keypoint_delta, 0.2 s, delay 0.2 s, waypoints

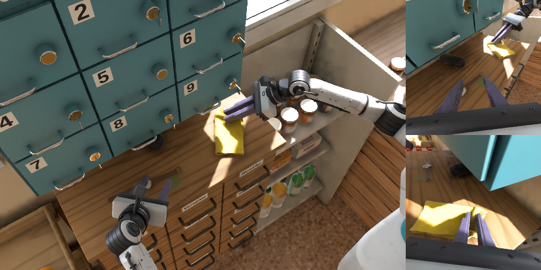R 69 1053 782, -77 63 2, 2 0 100, 17. L -141 984 501, 16 58 80, 98 0 -20, 55. Camera 1074, -1 83 56, 100 1 0

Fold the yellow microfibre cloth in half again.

R499504499502501508502502490 L501500500497501501497500500
